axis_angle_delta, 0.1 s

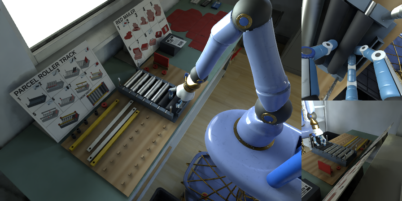R 421 -29 54, 29 0 -96, -96 0 -29, 28, tips 0 -41 147, 10 6 147, -10 6 146. Base. Camera 172 580 900, 34 -50 -79, -83 -56 0

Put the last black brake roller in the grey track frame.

position: 0.0 0.0 0.0; gripper: 2.5; thumb: 0.0 0.1 0.1; index: -0.1 -0.1 0.0; middle: 0.1 -0.1 0.1
base: 0.0 0.0 0.0
